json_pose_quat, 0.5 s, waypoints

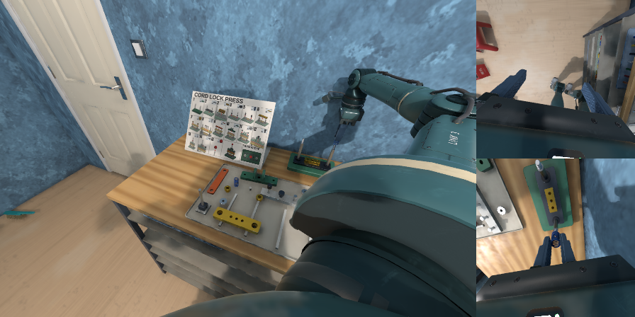R 269 -744 1005, 0 1 -100, 44 -90 -1, 18. L 365 301 1076, 17 3 -98, 17 -99 0, 110. Base. Head -42 38. Camera 93 -58 1356, 58 -53 -62, -67 -74 0
{"right": {"position": [0.269, -0.744, 1.005], "rotation": [0.003, -0.975, -0.224, 0.000], "gripper": 0.018}, "left": {"position": [0.365, 0.301, 1.076], "rotation": [0.008, -0.993, -0.085, -0.086], "gripper": 0.110}, "base": [0.000, 0.000, 0.000], "head": [-0.734, 0.666]}

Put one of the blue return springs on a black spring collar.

{"right": {"position": [0.270, -0.744, 0.983], "rotation": [0.000, -0.974, -0.224, 0.001], "gripper": 0.000}, "head": [-0.717, 0.666]}
